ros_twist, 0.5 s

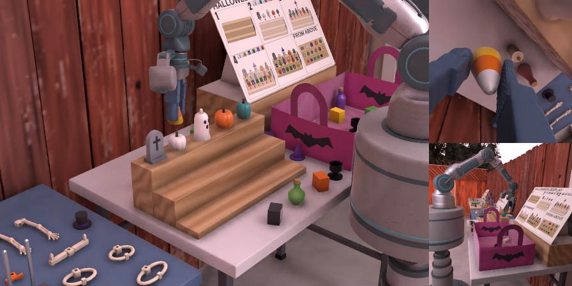R 640 189 163, -5 16 -99, -36 92 17, 34. Base. Camera -425 1415 861, 54 -72 -43, -80 -60 -1

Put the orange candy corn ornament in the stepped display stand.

twist: {linear: {x: -0.176, y: -0.003, z: 0.155}, angular: {x: -0.01, y: 0.01, z: -0.17}}
gripper: {position: 0.024}
cmd_vel: {linear: {x: 0.000, y: 0.000}, angular: {z: 0.000}}
